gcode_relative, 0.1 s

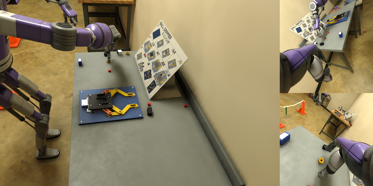R 547 17 908, -1 -1 -100, 2 100 -1, 81, tips 14 -1 124, 24 95 126, 6 95 125, -10 41 66. L 326 311 957, -1 0 -100, -70 72 1, 17, tips 17 -25 107, 17 -69 108, 6 -44 74, -10 -40 66. Base. Camera 454 -982 1575, 23 68 -70, 97 -22 10

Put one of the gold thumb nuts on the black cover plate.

T1 G91 G1 X0.2 Y2.0 Z-5.4 A0.0 B-0.1 C0.0 S80.6
T2 G91 G1 X0.0 Y0.0 Z0.0 A0.0 B0.0 C0.0 S16.8
